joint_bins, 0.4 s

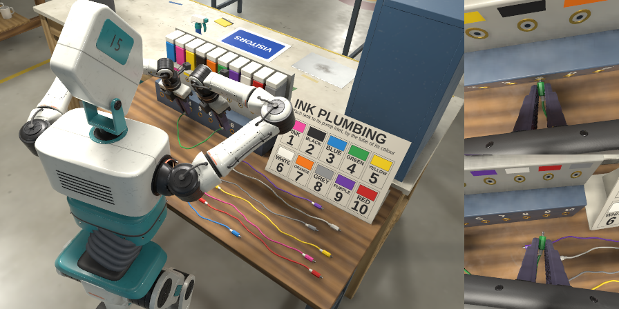R joints 120 39 -103 114 -87 92 -76, 463 -190 150, 32 -20 -93, -53 -85 0, 13. L joints 105 16 -107 81 -90 66 -131, 594 32 62, 35 -11 -93, -30 -96 0, 13. Torso joints 330. Base. Camera -601 -587 1071, 69 24 -69, 35 -94 3

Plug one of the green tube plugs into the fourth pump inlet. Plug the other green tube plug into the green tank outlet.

128 128 128 128 128 128 128 0 127 127 128 125 129 128 126 0 128 128 128 128
